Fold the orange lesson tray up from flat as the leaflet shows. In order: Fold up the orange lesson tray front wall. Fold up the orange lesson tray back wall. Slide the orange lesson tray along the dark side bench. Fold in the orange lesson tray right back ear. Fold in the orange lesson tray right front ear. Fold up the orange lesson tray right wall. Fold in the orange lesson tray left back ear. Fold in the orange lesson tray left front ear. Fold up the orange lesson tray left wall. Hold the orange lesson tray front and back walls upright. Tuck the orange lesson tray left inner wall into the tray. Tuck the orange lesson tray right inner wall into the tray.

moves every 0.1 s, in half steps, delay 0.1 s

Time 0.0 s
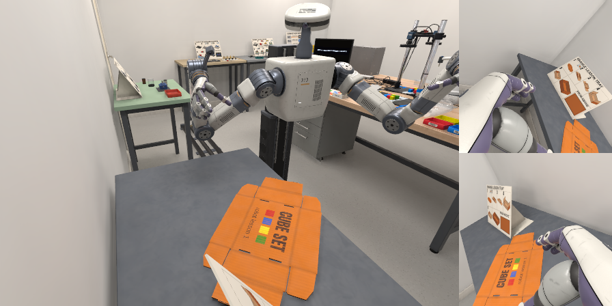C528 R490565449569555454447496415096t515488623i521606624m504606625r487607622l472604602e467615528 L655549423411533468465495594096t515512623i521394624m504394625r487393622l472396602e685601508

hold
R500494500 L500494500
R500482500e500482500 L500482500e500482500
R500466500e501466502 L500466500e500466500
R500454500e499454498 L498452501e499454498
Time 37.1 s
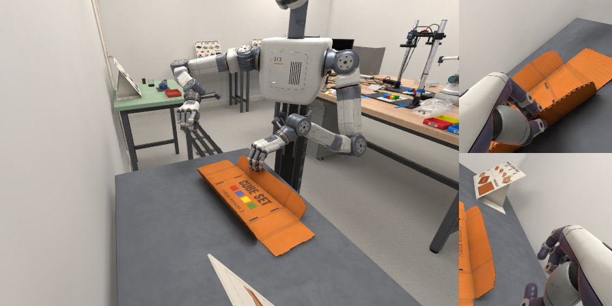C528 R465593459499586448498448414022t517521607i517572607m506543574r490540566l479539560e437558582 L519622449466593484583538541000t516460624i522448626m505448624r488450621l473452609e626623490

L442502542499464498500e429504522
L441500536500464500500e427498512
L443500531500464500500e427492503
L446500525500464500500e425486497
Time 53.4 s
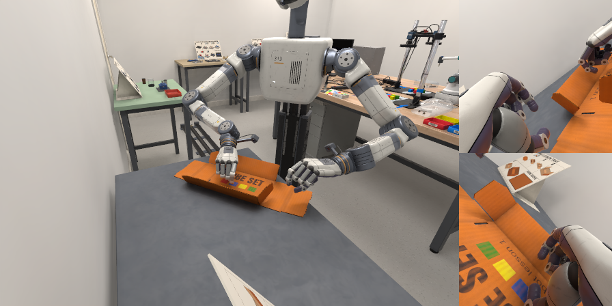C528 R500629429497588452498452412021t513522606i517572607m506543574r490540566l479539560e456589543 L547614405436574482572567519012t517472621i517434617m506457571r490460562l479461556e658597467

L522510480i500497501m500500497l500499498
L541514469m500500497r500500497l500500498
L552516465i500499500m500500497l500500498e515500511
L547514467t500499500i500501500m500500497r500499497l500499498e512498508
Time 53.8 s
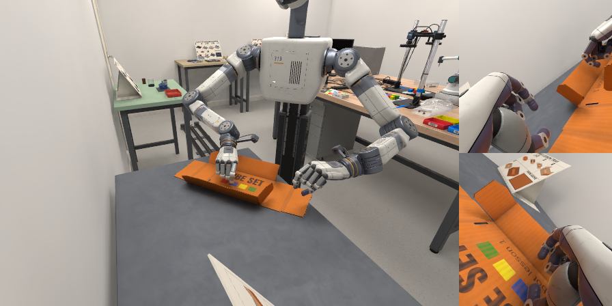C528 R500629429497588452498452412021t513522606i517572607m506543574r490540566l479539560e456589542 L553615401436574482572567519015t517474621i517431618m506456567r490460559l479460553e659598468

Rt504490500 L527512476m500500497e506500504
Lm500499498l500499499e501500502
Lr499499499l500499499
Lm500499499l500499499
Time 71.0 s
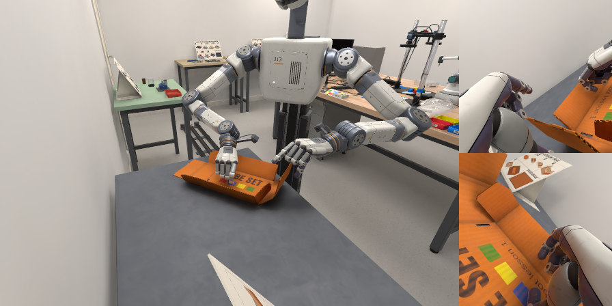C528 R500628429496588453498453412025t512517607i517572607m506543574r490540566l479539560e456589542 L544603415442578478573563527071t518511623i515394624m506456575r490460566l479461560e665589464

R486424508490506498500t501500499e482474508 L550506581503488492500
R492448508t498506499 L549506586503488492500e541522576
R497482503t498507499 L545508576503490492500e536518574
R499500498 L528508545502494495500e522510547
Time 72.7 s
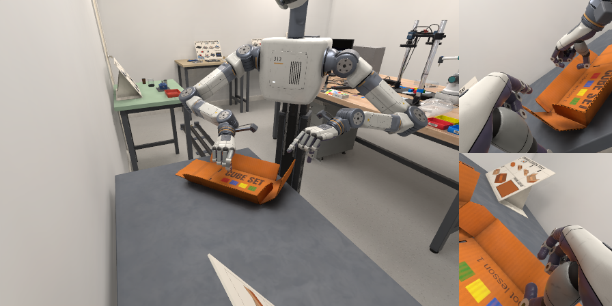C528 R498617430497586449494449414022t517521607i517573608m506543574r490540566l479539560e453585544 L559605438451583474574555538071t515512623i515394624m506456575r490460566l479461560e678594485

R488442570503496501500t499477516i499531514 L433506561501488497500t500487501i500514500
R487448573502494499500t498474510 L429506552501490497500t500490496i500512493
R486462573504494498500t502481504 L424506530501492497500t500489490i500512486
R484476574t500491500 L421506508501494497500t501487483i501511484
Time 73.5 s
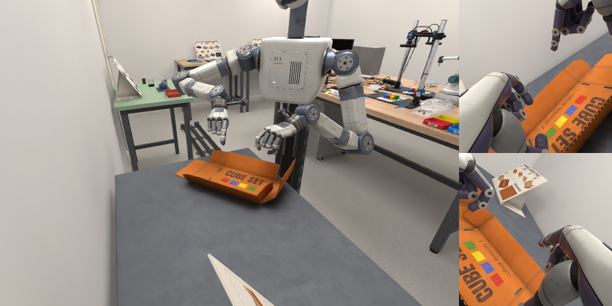C528 R492602463499588452499452412071t515488623i515606624m506543574r490540566l479539560e440571570 L526608446456585471571552547028t516483609i516423609m506456575r490460566l479461560e637621490

R489498550 L428514444t500500497i500502498r501500500l500501500
R496500517 L440524434500498500500t500500498i500501500m500500501r500500501l500500501
R499502498 L447532427t500496499i500504499r499500500l500499499
L455534430t501489498i502511497m500500497r499500497l500499498
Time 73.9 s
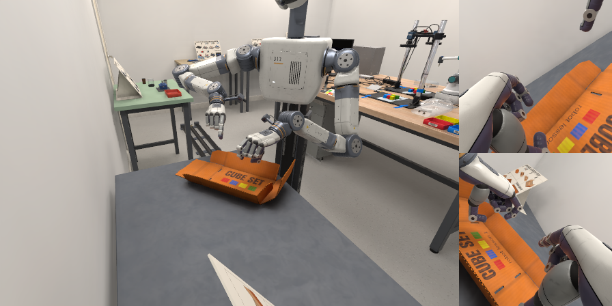C528 R490601472500588453500453412071t515488623i515606624m506543574r490540566l479539560e439565583 L511611434458586471571551549024t516481606i517427607m506456574r490460566l479461560e621619483

L474522454t500499500i500502500m499500500r500500499l500500499
Li499496501m500500501r500500501l500500501
L502500499t500504501
hold
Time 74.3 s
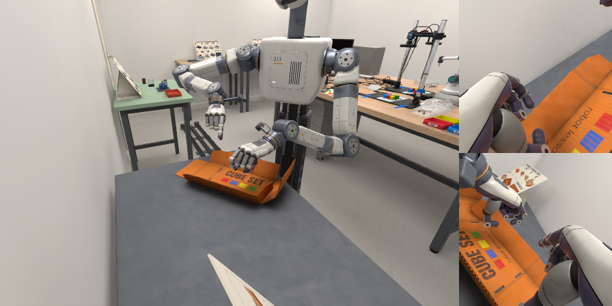C528 R489602472500588453500453412071t515488623i515606624m506543574r490540566l479539560e439565583 L506615426458586471571551549020t516478606i517430607m506457574r490460566l478461559e616617479

hold
hold
hold
R498500501 L501500497
hold
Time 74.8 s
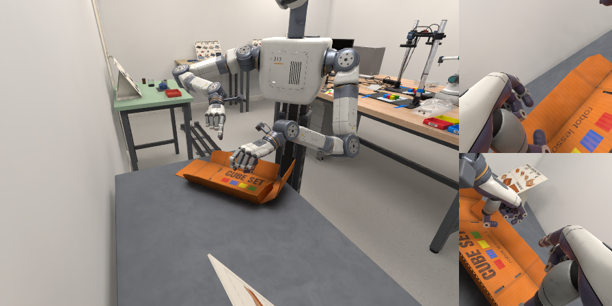C528 R489602472500588453500453412071t515488623i515606624m506543574r490540566l479539560e439565583 L506615426458586471571551549021t516478606i517428607m506456574r490460566l478461560e616617479

R499500498
hold
R500500500
R500508500 L500510500
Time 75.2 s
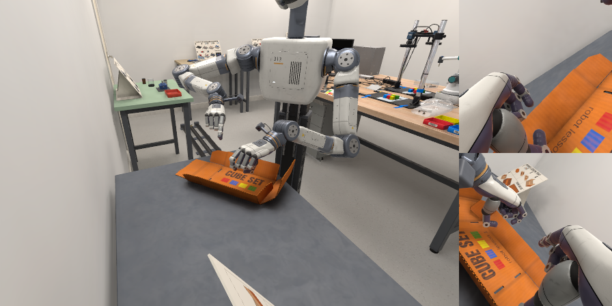C528 R489601472500588453500453412071t515488623i515606624m506543574r490540566l479539560e439565583 L507615426458586471571551549021t516478606i517428607m506456574r490460566l478461560e616617479

R499524498 L498526501
R498538496 L498540501
R497540497 L498542501
R497540497 L498544501
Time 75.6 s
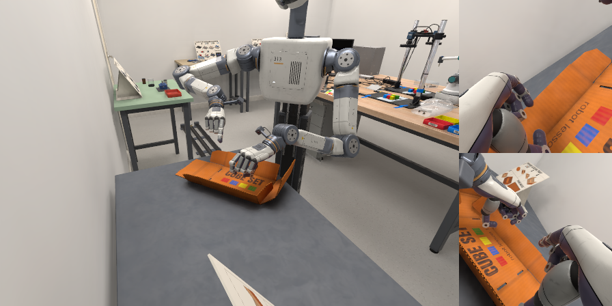C528 R489606471500588453501453412071t515488623i515606624m506543574r490540566l479539560e440567583 L506620426458586471571551549021t516478606i517428607m506456574r490460566l478461560e616618480

R496540495 L500548500
R492536486 L502548499
R487528471 L503550501
R482516458 L502554499
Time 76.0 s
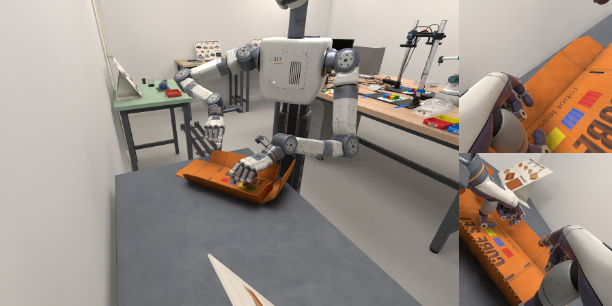C528 R488614470500588453501453412071t515488623i515606624m506543574r490540566l479539560e441571582 L506628426457585471570552548021t516478606i517428607m506456574r490460566l478461560e618620483

R477504445e496500460 L498554496t501503501
R480494437 Lt502506502
R492488434 Lt503508502
R511488439 Lt504509502
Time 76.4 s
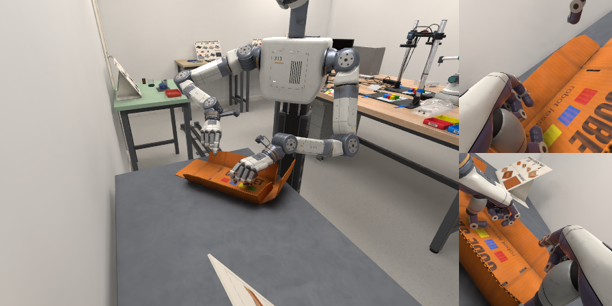C528 R485614460500588453501453412073t515487623i515606624m506543574r490540566l479539560e441572574 L507628427459586471571550549016t514473605i517428607m506456574r490460566l478461560e617620483

R528490443 Lt504509502
R541496452 Lt505510503
R550502464 Lt505511503
R553510482t502503501 Lt505511503
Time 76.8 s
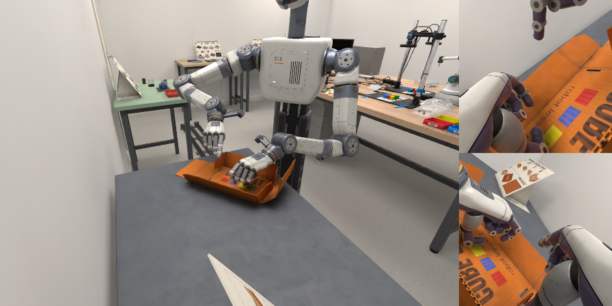C528 R490612450500588453501453412073t514486622i515606624m506543574r490540566l479539560e443575562 L507628427459587471572550549017t515475605i517428607m506456574r490460566l478461560e617619482

R556520498e518528475 Lt505512502
R533502495 Lt505512502
R492464477 Lt505513501
R459438459t502500500 Lt506513501
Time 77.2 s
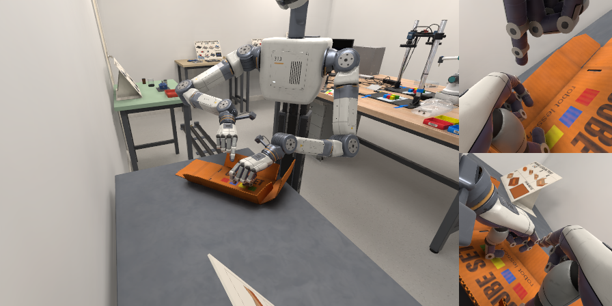C528 R501613449500588453501453412070t515490623i515606624m506543574r490540566l479539560e446580556 L506628426459587472572550549019t516476606i517428607m506456574r490460566l478461560e617619482

R443438448t501499500 Lt506514501
R433456439 Lt506514501
R421478431t499499500
R412494426t499499500e495462474 Lt507514500
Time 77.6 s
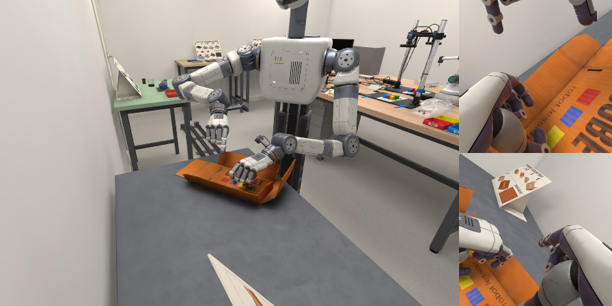C528 R489600438500588453501453412071t516488623i515606624m506543574r490540566l479539560e443569551 L506628426459587472572550548020t517477607i517428607m506456574r490460566l478461560e617619482

R412502426 Lt506514500
R409506430
R408510437 Lt505513499
R412520446 Lt505512499
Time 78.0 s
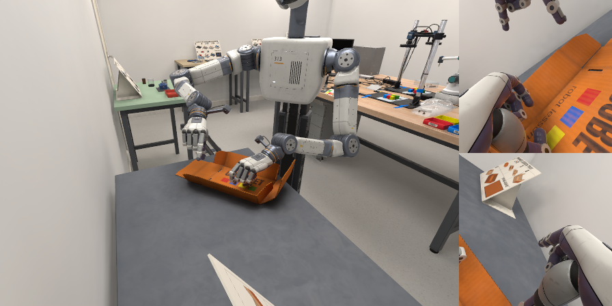C528 R473600425500588453501453412072t515487623i515606624m506543574r490540566l479539560e443564546 L506628426459587472572550548020t517477607i517428607m506456574r490460566l478461560e617619482

R426538458 Lt504511499
R450558474
R476576490
R507572510 Lt503512500
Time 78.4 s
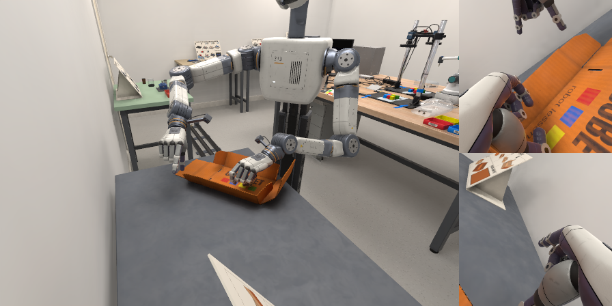C528 R458606417500588453501453412072t515488623i515606624m506543574r490540566l479539560e444560540 L506628426459587472572550548019t517476606i517428607m506456574r490460566l478461560e617619482

R525550528
R532522539
R533504542
R540494537
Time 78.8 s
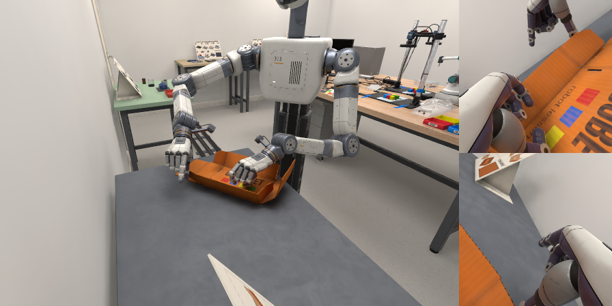C528 R462616423500588453501453412071t514489623i515606624m506543574r490540566l479539560e445571546 L506628426459587472572550548019t516476606i517428607m506456574r490460566l478461560e617619482

R547488528t502499500e497510523
R553488512
R556492494t502498500
R555498477502500499500
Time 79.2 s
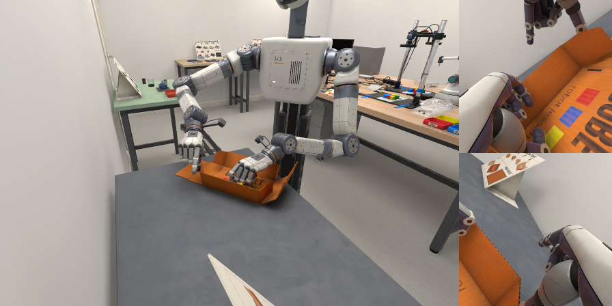C528 R472613430500588452501452412071t514489623i515606624m506543574r490540566l479539560e445574551 L506628426459587472572550548019t516476606i517428607m506456574r490460566l478461560e617619482

R547504463t502499500
R538512451t503500500
R522520445
R510500463
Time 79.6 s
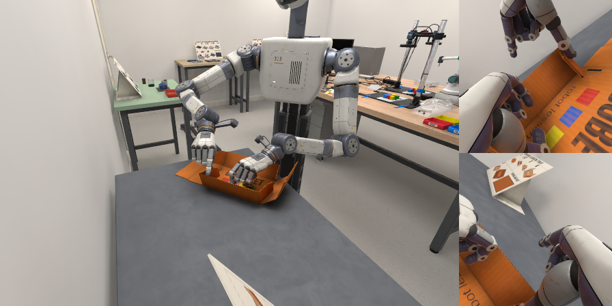C528 R483613424500588453501453412073t515486623i515606624m506543574r490540566l479539560e449578544 L506628426459587472572550548019t516476606i517428607m506456574r490460566l478461560e617619482

R502464504t501501500
R496440536t500502501
R488438549497498499500e465462545
R473454555496492500500t499501500
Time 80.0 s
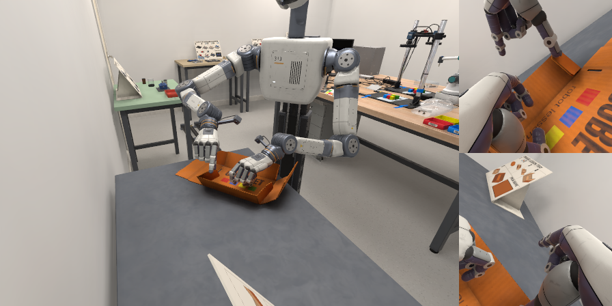C528 R485606424500588453501453412073t517487623i515606624m506543574r490540566l479539560e449576543 L506628426459587472572550549019t516476606i517428607m506456574r490460566l478461560e617619482

R452478562491488499500
R438498568488486498500t499500500
R431506573488484497500
R434520569488484497500
